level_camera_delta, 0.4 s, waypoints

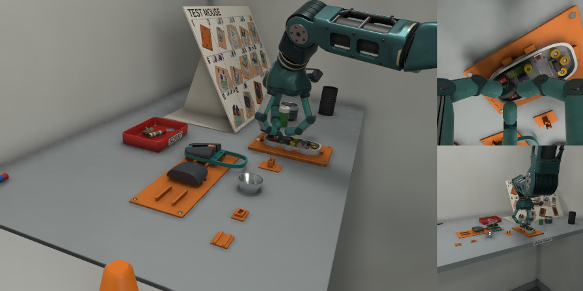R 152 276 774, -1 100 0, 13 0 -99, 22, tips 0 -20 136, 17 10 136, -17 10 136. Base. Camera 307, 3 38 93, 100 -8 0

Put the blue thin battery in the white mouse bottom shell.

R498484497500500500505t500498500i502502500m497502500 B500500500
